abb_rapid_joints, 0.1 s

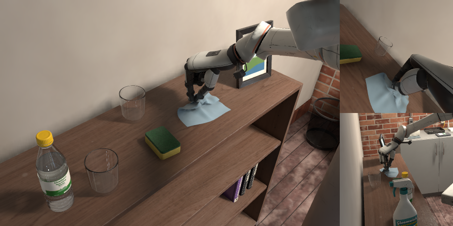R joints -17 5 109 38 51 -93, 558 302 995, 7 15 -99, 41 90 16, 0, tips 19 58 177, 24 73 179, 9 64 89, -15 61 79, -31 60 72. Torso joints 423. Camera -340 378 1631, 79 0 -62, 3 -100 3
MoveAbsJ [-16.9,5.4,108.5,37.9,51.1,-93.3], vmax, fine, tool0;
g_MoveTo 0.0;
Set_thumb [19.2,58.3,176.8];
Set_index [24.2,73.4,178.5];
Set_middle [9.1,64.2,88.6];
Set_ring [-14.5,60.6,79.5];
Set_little [-31.3,59.5,72.1];
Set_torso [423.1];

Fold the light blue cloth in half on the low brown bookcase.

MoveAbsJ [-16.2,2.0,112.8,39.2,49.2,-93.0], vmax, fine, tool0;
g_MoveTo 0.1;
Set_thumb [23.5,78.1,169.5];
Set_index [27.3,54.9,170.8];
Set_middle [9.1,64.2,88.5];
Set_ring [-14.8,60.6,79.6];
Set_little [-30.4,58.9,72.8];
